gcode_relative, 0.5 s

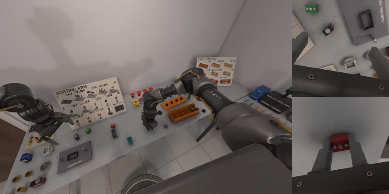R 461 -148 775, 0 0 -100, -91 -42 -1, 29. L 500 341 920, 0 0 -100, -89 46 0, 110. Base. Camera 128 -23 1454, 67 -21 -71, -29 -96 0

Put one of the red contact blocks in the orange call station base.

T1 G91 G1 X1.4 Y-6.6 Z62.8 A0.0 B0.0 C0.0 S0.0
